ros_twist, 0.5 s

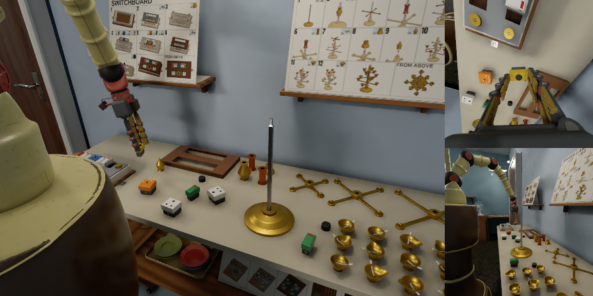R 617 132 131, 2 -17 -99, 98 21 -1, 44. Base. Camera -246 -476 593, 85 28 -45, 28 -96 -5

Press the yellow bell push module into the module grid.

twist: {linear: {x: -0.053, y: 0.203, z: -0.013}, angular: {x: -0.08, y: -0.02, z: -0.62}}
gripper: {position: 0.035}
cmd_vel: {linear: {x: 0.000, y: 0.000}, angular: {z: 0.000}}
